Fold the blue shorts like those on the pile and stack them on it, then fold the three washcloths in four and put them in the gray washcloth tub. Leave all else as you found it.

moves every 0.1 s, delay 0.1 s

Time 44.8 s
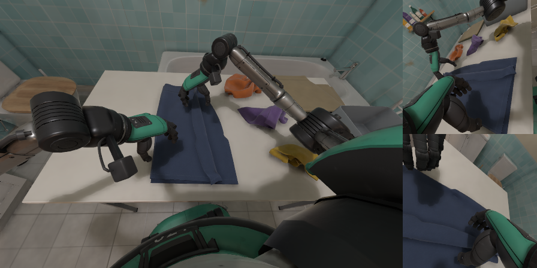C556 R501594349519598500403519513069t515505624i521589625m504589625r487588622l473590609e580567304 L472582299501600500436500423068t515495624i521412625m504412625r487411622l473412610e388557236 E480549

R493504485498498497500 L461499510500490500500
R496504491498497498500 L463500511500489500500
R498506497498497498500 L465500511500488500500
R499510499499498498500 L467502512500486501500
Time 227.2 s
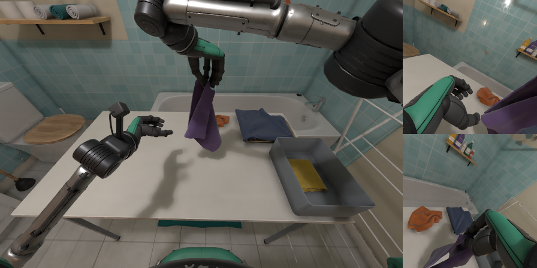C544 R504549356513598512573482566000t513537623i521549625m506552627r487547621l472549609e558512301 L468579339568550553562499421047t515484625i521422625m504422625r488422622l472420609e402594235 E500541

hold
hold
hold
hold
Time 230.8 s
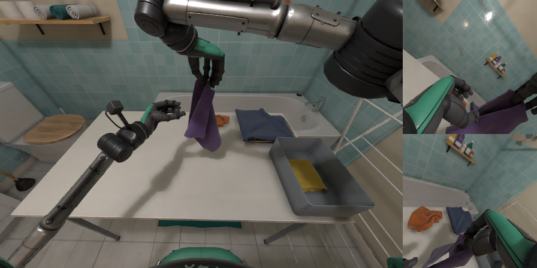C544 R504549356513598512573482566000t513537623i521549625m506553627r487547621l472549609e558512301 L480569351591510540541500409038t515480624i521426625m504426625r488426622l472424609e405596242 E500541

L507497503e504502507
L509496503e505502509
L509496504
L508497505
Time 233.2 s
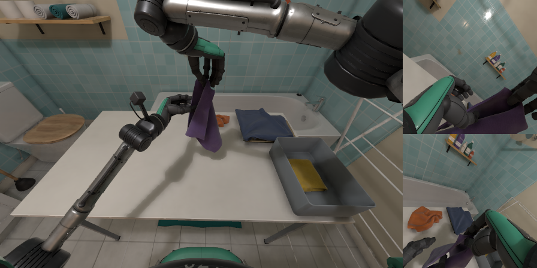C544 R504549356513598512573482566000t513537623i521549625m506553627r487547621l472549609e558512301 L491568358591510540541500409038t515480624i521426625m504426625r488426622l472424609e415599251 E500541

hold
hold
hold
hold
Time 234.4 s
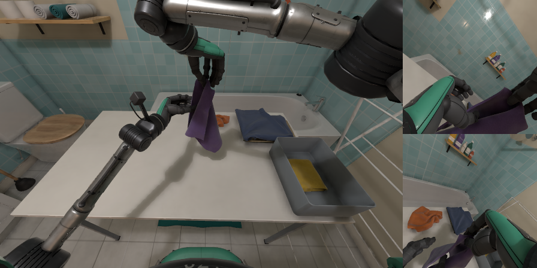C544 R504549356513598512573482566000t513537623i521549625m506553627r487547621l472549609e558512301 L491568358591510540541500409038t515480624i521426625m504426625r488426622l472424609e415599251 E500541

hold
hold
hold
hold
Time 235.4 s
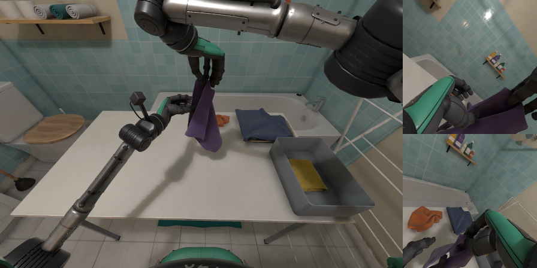C544 R504549356513598512573482566000t513537623i521549625m506553627r487547621l472549609e558512301 L491568358591510540541500409038t515480624i521426625m504426625r488426622l472424609e415599251 E500541

L500505500499499502500
L499508499499499503500
L499510499498500504500
L500511499498500505500
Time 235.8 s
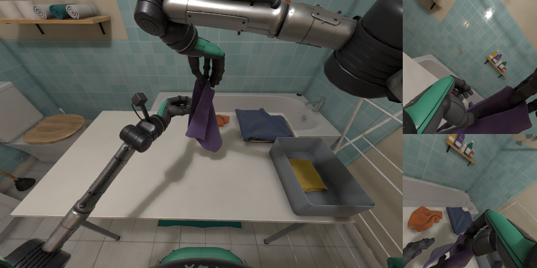C544 R504549356513598512573482566000t513537623i521549625m506553627r487547621l472549609e558512301 L490571358590514541541500409038t515480624i521426625m504426625r488426622l472424609e414599251 E500541

L500511500498499505500
L500512500498499504500
L500511500498500504500
L500511499498500504500
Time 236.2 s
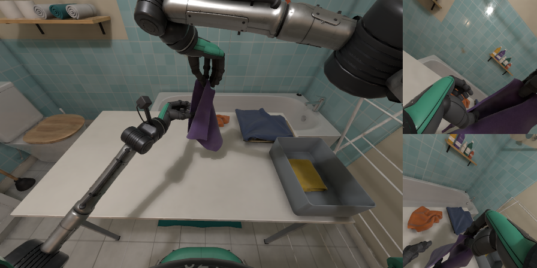C544 R504549356513598512573482566000t513537623i521549625m506553627r487547621l472549609e558512301 L490576358589521541542500409038t515480624i521426625m504426625r488426622l472424609e414599251 E500541

L499511499498499504500
L499512499498499504500
L500511499498500505500
L500511500498500505500
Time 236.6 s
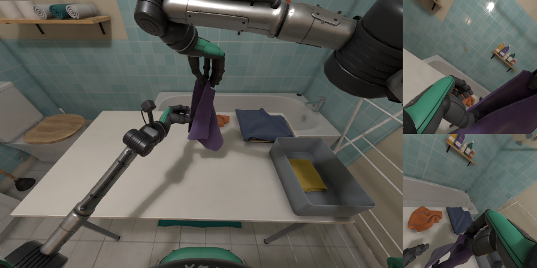C544 R504549356513598512573482566000t513537623i521549625m506553627r487547621l472549609e558512301 L490581358587527541543500410038t515480624i521426625m504426625r488426622l472424609e414599250 E500541

L499511500498499504500
L499512500498499504500e498499500
L500511499498500504500
L500509500499500503500
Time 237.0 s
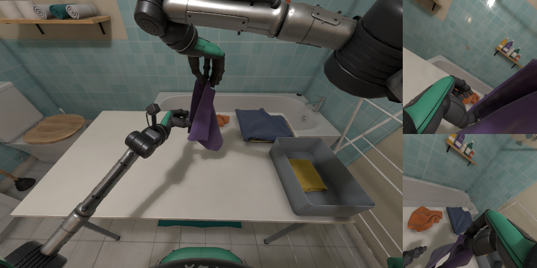C544 R504549356513598512573482566000t513537623i521549625m506553627r487547621l472549609e558512301 L489587358584535541544500410038t515480624i521426625m504426625r488426622l472424609e413598250 E500541

L500506500499499503500
hold
hold
L500500500
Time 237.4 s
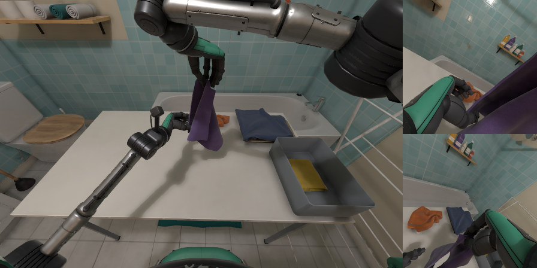C544 R504549356513598512573482566000t513537623i521549625m506553627r487547621l472549609e558512301 L489589358583538541544500410038t515480624i521426625m504426625r488426622l472424609e414599250 E500541

hold
hold
hold
hold
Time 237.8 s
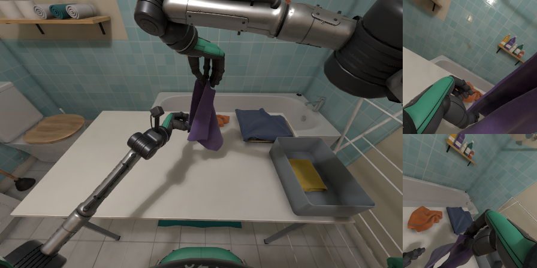C544 R504549356513598512573482566000t513537623i521549625m506553627r487547621l472549609e558512301 L489589358583538541544500410038t515480624i521426625m504426625r488426622l472424609e414599250 E500541

hold
hold
hold
hold
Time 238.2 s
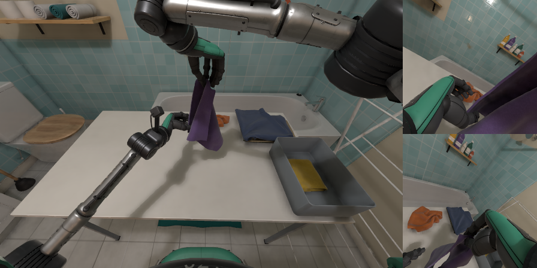C544 R504549356513598512573482566000t513537623i521549625m506553627r487547621l472549609e558512301 L489589358583538541544500410038t515480624i521426625m504426625r488426622l472424609e414599250 E500541

hold
hold
L501500498t500499500r500502500l500501500
L502500497t500495500i500504500m500504500r500506500l500505500
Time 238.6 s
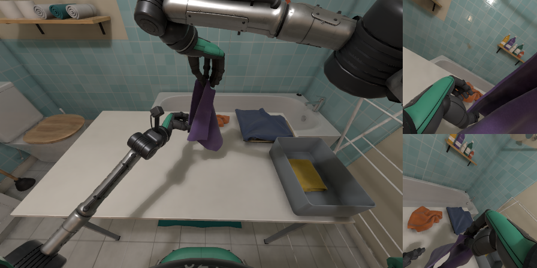C544 R504549356513598512573482566000t513537623i521549625m506553627r487547621l472549609e558512301 L489589358583538541544500410038t515480624i521426625m504426625r488426622l472424609e414599250 E500541

L503500496
L503501495t500496500i500504500m500504500r500506500l501505500
L503501495t500496500i500504500m500504500r500506500l501505500
L504501495i500504500m500504500r500506500l500505500
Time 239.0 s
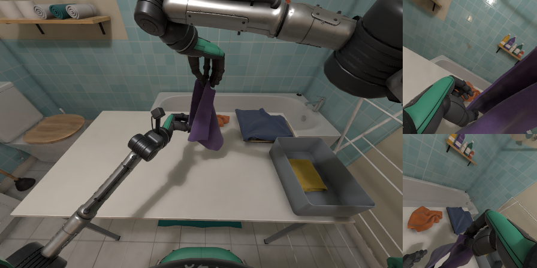C544 R504549356513598512573482566000t513537623i521549625m506553627r487547621l472549609e558512301 L490590357583538541544500410030t516475624i521430625m504430625r488432622l472429609e414599249 E500541

L504500496t499496500i500504500m500504500r500506500l500505500
L502500497t499496500i500504500m500504500r500506500l500505500
L501500498t500496500i500504500m500504500r500506500l500506500
Lt500496500i500504500m500504500r500506500l500506500
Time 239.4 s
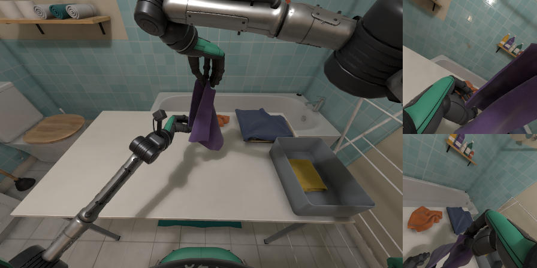C544 R504549356513598512573482566000t513537623i521549625m506553627r487547621l472549609e558512301 L492590355583538541544500410021t515471624i521435625m504435625r488440622l472435609e415600248 E500541

Lt500496500i500504500m500504500r500506499l500506500
Lt500496500i500504500m500504500r500506499l500506500
Lt500496500i500504500m500504500r500506500l500506500
Lt500495500i500505500m500505500l500506500
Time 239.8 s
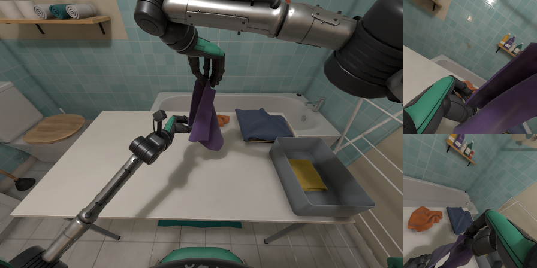C544 R504549356513598512573482566000t513537623i521549625m506553627r487547621l472549609e558512301 L492590355583538541544500410010t515465624i521441625m504440625r488448621l472444610e415600248 E500541

Lt500495500i500505500m500505500r500504500l500506500
Lt500495500i500505500m500505500
Lt500495500i500505500m500505500
Lt500494500i500506499m500505500
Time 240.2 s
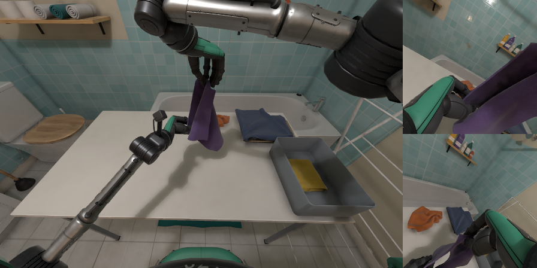C544 R504549356513598512573482566000t513537623i521549625m506553627r487547621l472549609e558512301 L492590355583538541544500410001t515461625i521445626m504446625r488453622l472450610e415600248 E500541

Lt500492500i500507499m500505500
Lt500496499i500507498m500506499
Lt502483493i499510496m501505497
Lt504463484i497520491m501511494
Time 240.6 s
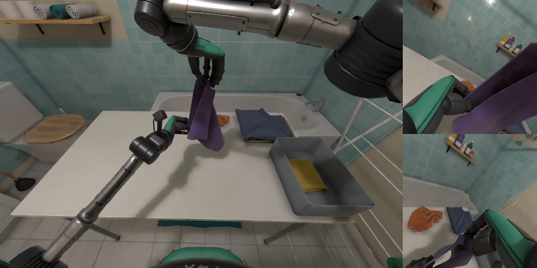C544 R504549356513598512573482566000t513537623i521549625m506553627r487547621l472549609e558512301 L492590355583538541544500410000t515462627i522447626m504448627r488453622l472451610e415600248 E500541

Lt506449472i496527486m502515492
Lt507450472i496527486
hold
hold
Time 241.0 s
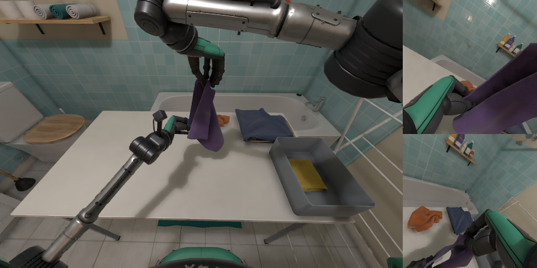C544 R504549356513598512573482566000t513537623i521549625m506553627r487547621l472549609e558512301 L492590355583538541544500410000t515457625i522448626m502450626r488453622l472451610e415600248 E500541

Lt507453472i496529485
hold
hold
hold
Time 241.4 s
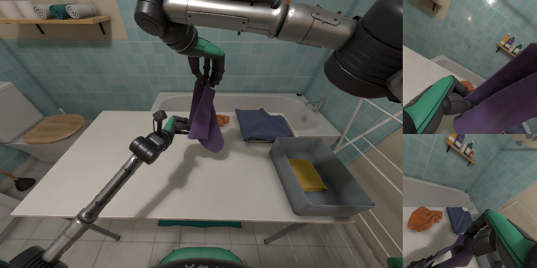C544 R504549356513598512573482566000t513537623i521549625m506553627r487547621l472549609e558512301 L492590355583538541544500410000t515457625i522448626m502451626r488453622l472451610e415600248 E500541

hold
hold
hold
hold
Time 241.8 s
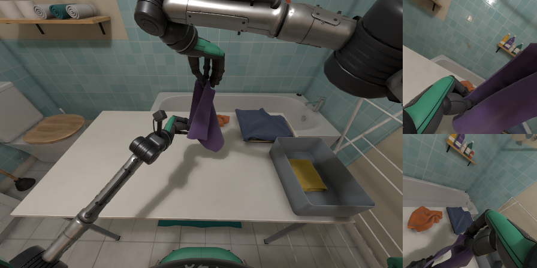C544 R504549356513598512573482566000t513537623i521549625m506553627r487547621l472549609e558512301 L492590355583538541544500410000t515457625i522448626m502451626r488453622l472451610e415600248 E500541

hold
hold
hold
hold
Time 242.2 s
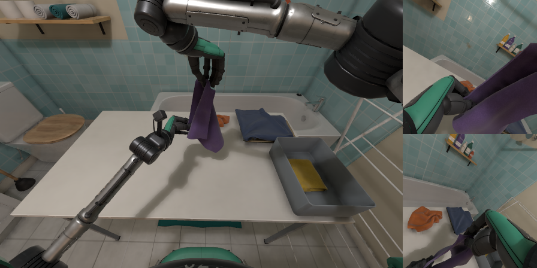C544 R504549356513598512573482566000t513537623i521549625m506553627r487547621l472549609e558512301 L492590355583538541544500410000t515457625i522448626m502451626r488453622l472451610e415600248 E500541

hold
hold
hold
hold
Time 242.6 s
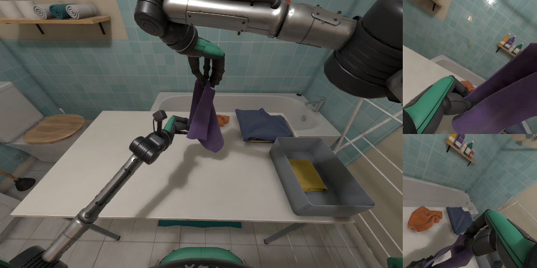C544 R504549356513598512573482566000t513537623i521549625m506553627r487547621l472549609e558512301 L492590355583538541544500410000t515457625i522448626m502451626r488453622l472451610e415600248 E500541

hold
hold
hold
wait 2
R503500500499498501500e506495498 L498499500500502502500
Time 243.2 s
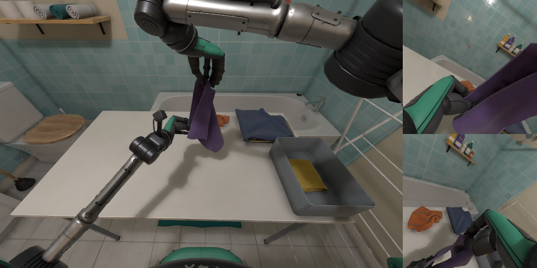C544 R504549356513598512573482566000t513537623i521549625m506553627r487547621l472549609e558512301 L492590355583538541544500410000t515457625i522448626m502451626r488453622l472451610e415600248 E500541

R505501500499495501500e511493497 L495497501500503505500
R507502501499491502500e518490495 L493495502499504508500
R508503502499489502500e522489493 L492494502499505510500
R510503502499488503500e524491493 L491493503499506512500
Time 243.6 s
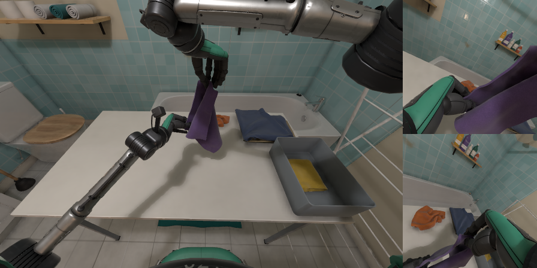C544 R507550356510599512567485573000t513537623i521549625m506552627r487547621l472549609e562510299 L490589355581545537540503408000t515457625i522448626m502451626r488453622l472451610e411597251 E500541

R509504501498488503500e524496494 L491493503499507512500
R509503501498488502500 L491492503499507511500
R509504502499488502500 L491492502499506511500
R508505502499488503500 L492492502499506512500
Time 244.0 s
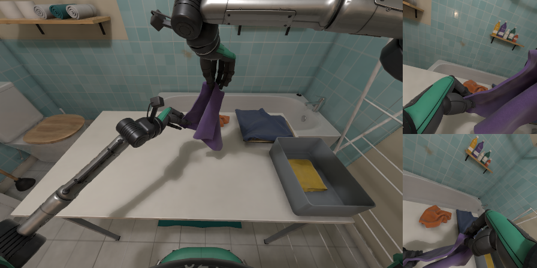C544 R510551357504599511553489584000t513537623i521550625m506552627r487547621l472549609e572508297 L485587356575559529530507405000t515457625i522447626m502451626r488453622l472451610e403589258 E500541

R508505501499488503500 L493492502499506512500
R508506501499487503500 L493491503499506512500
R508506502498487503500 L493490503499507511500
R508507502498488502500 L494490503499507511500
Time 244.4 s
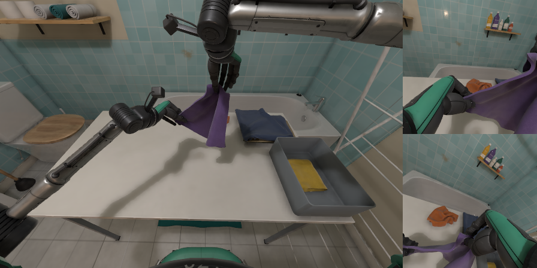C544 R513554357498600509537492593000t514537623i521550625m506552627r487547621l472549609e582511295 L482584357566572521520510403000t515456625i522447626m502451626r488453622l472451610e400582264 E500541

R507507502499488502500 L494490503499506512500
R506507502499488503500 L495489502499506512500
R505507502499488503500 L496489502499506512500
R505508502499488502500 L496489503499506511500
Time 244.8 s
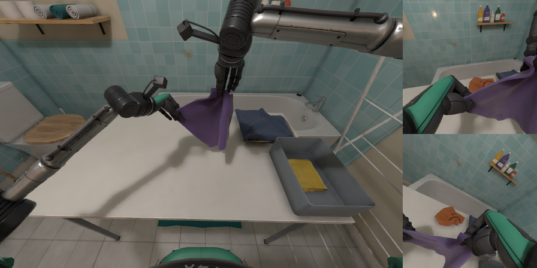C544 R516557358493600506520495598000t514537624i521550625m506552627r487547621l472549609e590515292 L479580358554583514509511401000t515456625i522447626m502451626r488453622l472451610e399576270 E500541

R505508502498488502500 L496489502499506511500
R505508502498488503500 L496489502499506512500
R504509502499488503500 L497489503499507512500
R503509502499487503500 L499489502499507511500
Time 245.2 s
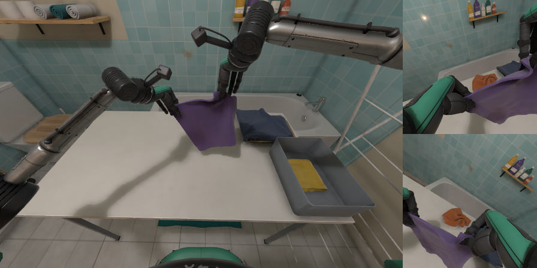C544 R518562359488599502500498600000t514537624i521550625m506552627r487547621l472549609e597520290 L477575359539592508497510401000t515455625i522447627m502451626r488453622l472451610e400569277 E500541

R502509502499487503500 L499488502499506511500
R501509502499488503500 L500488502499506512500
R501509502499488502500 L500488503499506512500
R500509501498488502500 L501489503499506512500
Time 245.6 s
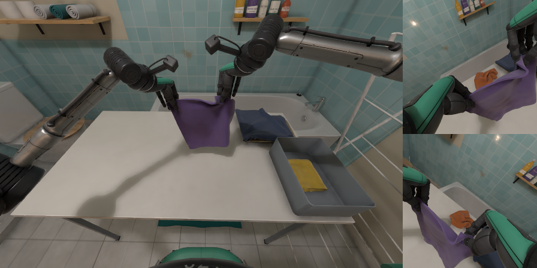C544 R518565360485599499484499599000t514537624i521550625m506552626r487547621l472549609e600524288 L476571359525597504488507401000t515455625i522447627m502451626r488453622l472451610e403565282 E500541

R500509501498488503500 L501489502499506512500
R500509502499488503500 L501488502499506511500
R501509502499488503500 L501488502500506511500
R500507502499490502500 L501491502500505509500
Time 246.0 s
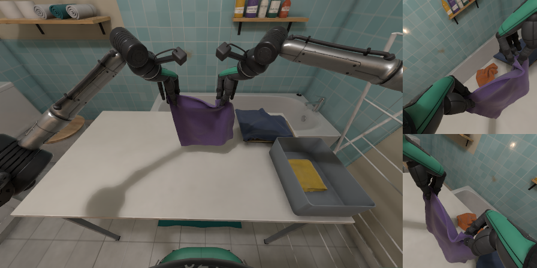C544 R518570360482598493464500593000t514537624i521550625m506552626r487547621l472549609e602529288 L476566360506600501477502403000t515455625i522447627m502450626r488453622l472451610e408558289 E500541

R500505501499493502500 L500493501500503507500
R499503500 L500496500499502504500
R501501500500499500500
L499500500500500500500
